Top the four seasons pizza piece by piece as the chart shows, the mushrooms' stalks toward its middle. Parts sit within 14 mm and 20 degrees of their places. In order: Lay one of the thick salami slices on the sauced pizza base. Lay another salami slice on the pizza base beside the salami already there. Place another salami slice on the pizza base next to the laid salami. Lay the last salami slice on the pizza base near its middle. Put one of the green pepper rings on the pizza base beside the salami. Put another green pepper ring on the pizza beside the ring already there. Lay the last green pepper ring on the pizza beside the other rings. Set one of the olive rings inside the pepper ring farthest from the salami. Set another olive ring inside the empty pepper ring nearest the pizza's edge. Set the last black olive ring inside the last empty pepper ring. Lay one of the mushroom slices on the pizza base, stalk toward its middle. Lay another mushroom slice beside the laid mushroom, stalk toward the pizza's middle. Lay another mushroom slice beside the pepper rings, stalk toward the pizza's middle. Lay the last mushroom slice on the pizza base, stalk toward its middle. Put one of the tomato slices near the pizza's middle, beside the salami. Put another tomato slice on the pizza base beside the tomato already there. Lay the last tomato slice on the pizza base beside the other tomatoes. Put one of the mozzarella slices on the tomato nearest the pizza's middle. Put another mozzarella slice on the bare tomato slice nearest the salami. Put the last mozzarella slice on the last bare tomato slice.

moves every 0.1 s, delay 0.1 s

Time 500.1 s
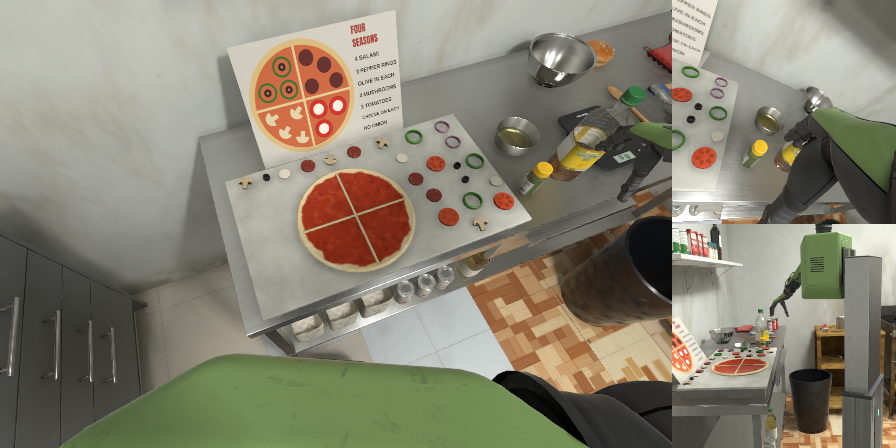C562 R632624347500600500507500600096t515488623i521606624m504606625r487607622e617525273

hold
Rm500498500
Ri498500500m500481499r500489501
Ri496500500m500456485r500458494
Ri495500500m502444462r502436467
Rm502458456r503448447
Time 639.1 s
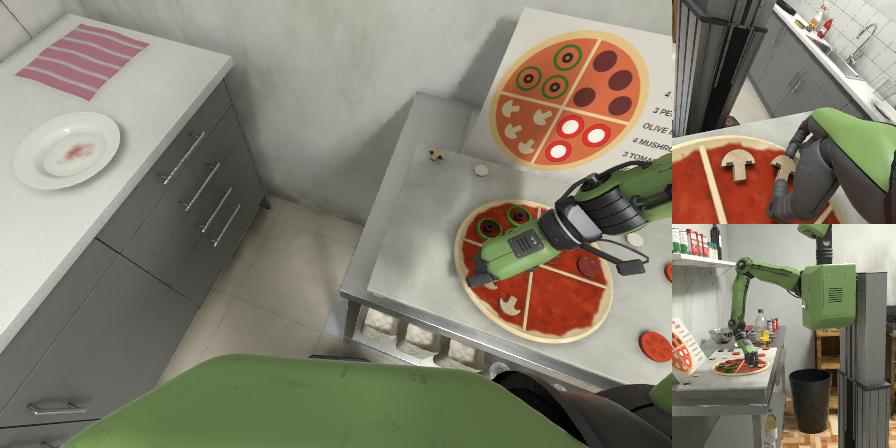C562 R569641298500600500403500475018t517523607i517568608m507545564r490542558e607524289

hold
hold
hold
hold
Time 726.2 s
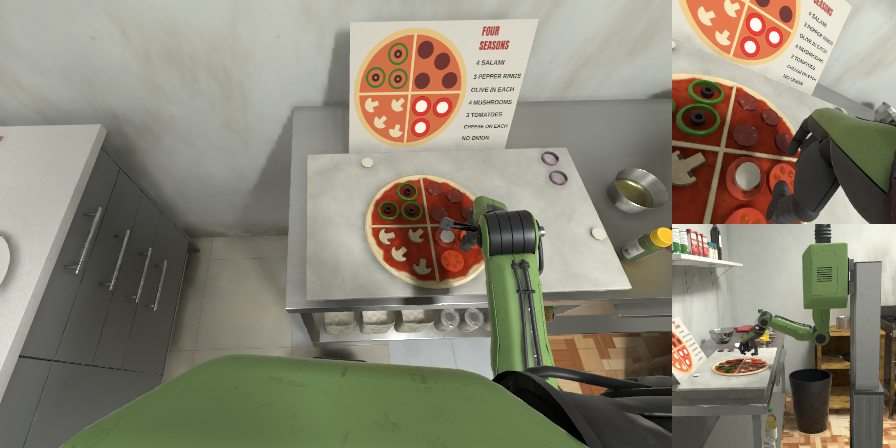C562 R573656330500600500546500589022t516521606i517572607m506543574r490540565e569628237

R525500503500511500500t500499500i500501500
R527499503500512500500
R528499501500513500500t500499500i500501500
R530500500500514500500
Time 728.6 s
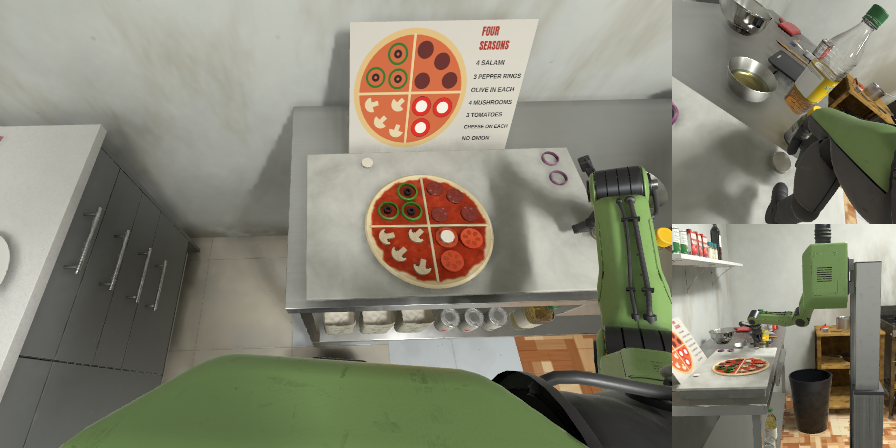C562 R643661332500600500600500502025t516519606i517574608m506543574r490540566e596609260

R508507499
R505507500501499500500
R502506500501498500500
R500506499500497500500
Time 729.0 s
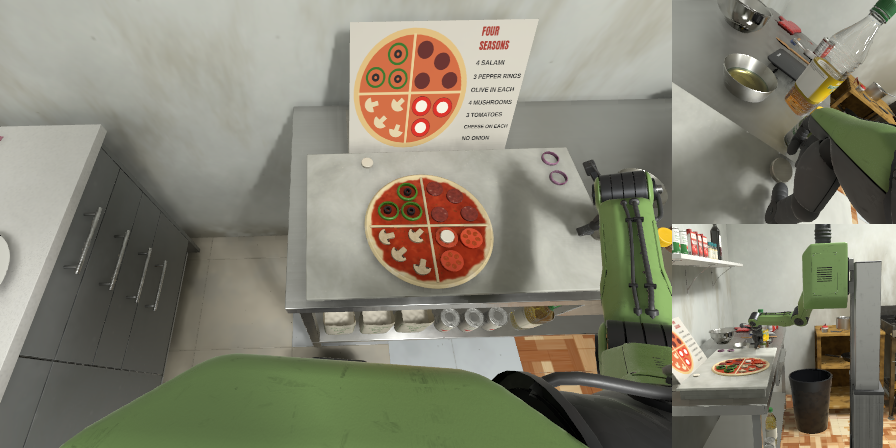C562 R647664332500600500600500503025t516519606i517574608m506543574r490540566e596609261

R500505499
R500502500500499500500
hold
hold
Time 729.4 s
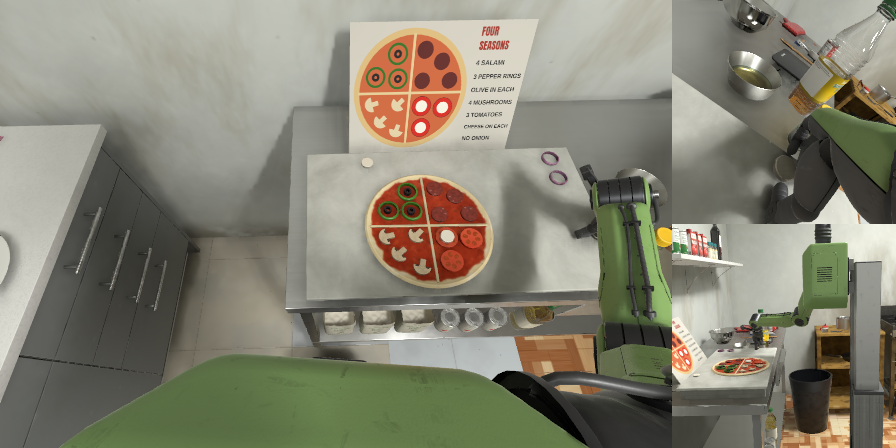C562 R647666332500600500600500505025t516519606i517574608m506543574r490540566e596609261

R500500500
Rt500504500i500496500
Ri500495500
Rt500504500
Ri501495500
Rt501502500i501495500
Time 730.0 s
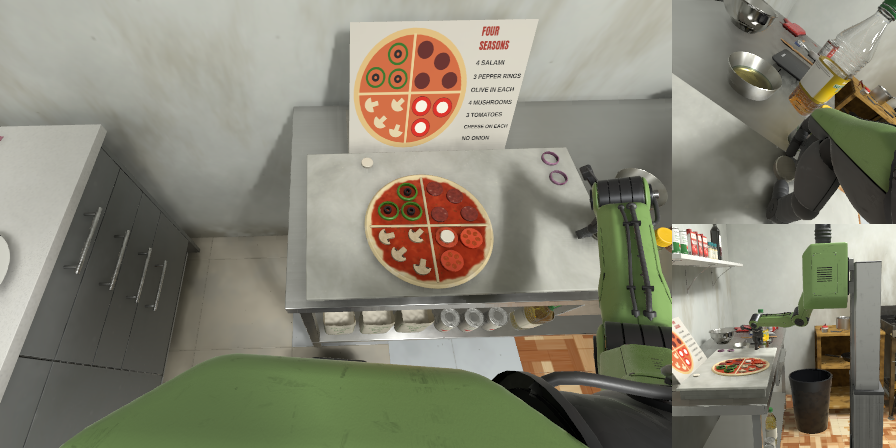C562 R647666332500600500600500505018t516523606i517570608m506543574r490540566e596609261

Rt501502500i501495500
Ri500498500
Rt500501499i500499499
Rt499502499i500497498m500500497r500500497
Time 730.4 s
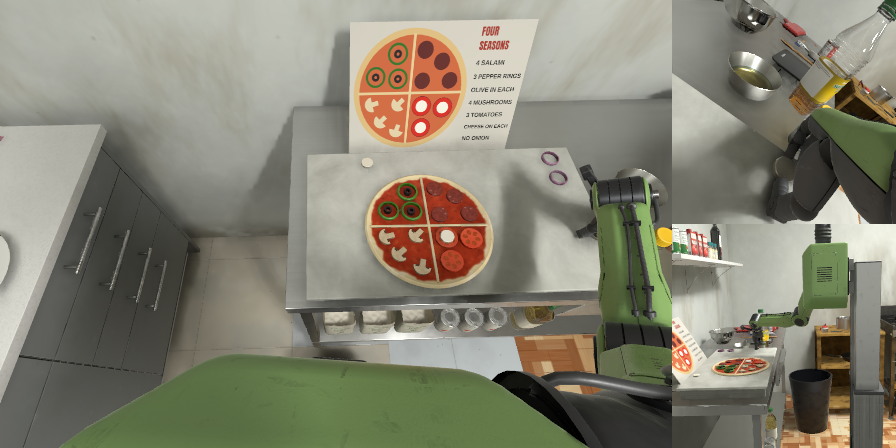C562 R648666332500600500600500505016t517524606i518566608m506543574r490540566e596609261

hold
Rt500504499i501495499m500500497
Rt500503499m500500497r500500497
Rm500500497
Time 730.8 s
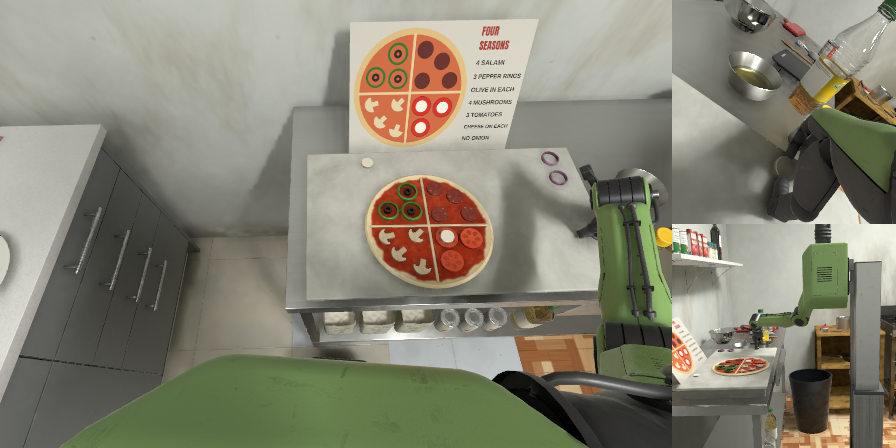C562 R647666332500600500600500505014t517525606i517566607m506543571r490540563e596609261

R499499500m500500497r500500497
R499496500500501500500m500500497r500501497
R499493499500503500500
R498491499500504500500m500500497
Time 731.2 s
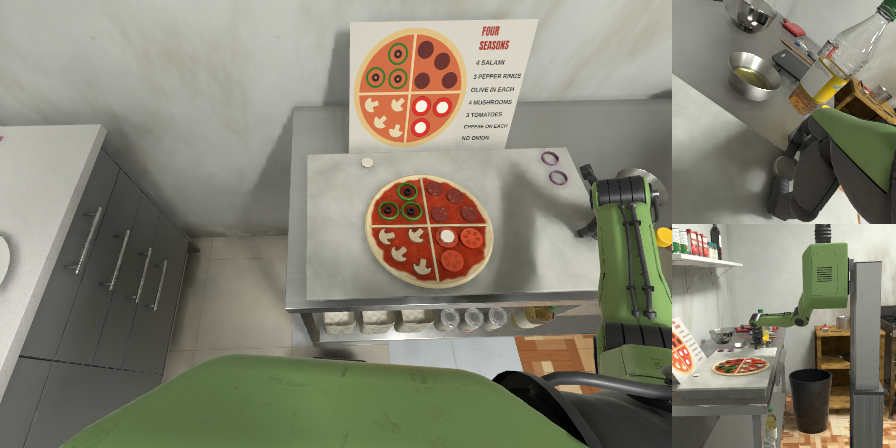C562 R647665332500600500600500505014t517526606i518566608m506543567r490540559e596609260

R496489500500503500500m500501498r500501499
R493489500500502500500
R490491499
R486493499
